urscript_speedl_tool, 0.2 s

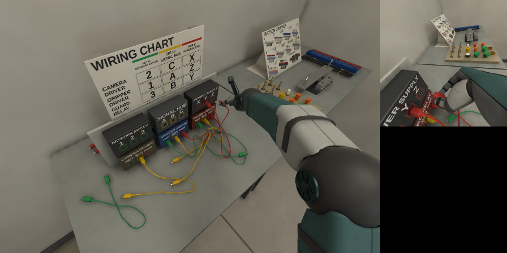R 149 520 593, -59 67 45, 76 29 57, 3, tips 16 34 124, 16 59 126, 7 45 63. Base. Head 53 49. Camera 698, 0 75 66, 100 0 0

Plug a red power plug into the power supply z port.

speedl(in_tool([0.032, 0.001, 0.093, 0.03, -0.12, -0.15]), a=5)
rq_move(255)
set_thumb([0.000, -0.020, 0.010])
set_index([-0.001, 0.021, 0.010])
set_middle([0.000, 0.000, 0.000])
set_base([0.000, 0.000, 0.00])
set_head([0.00, 0.00])
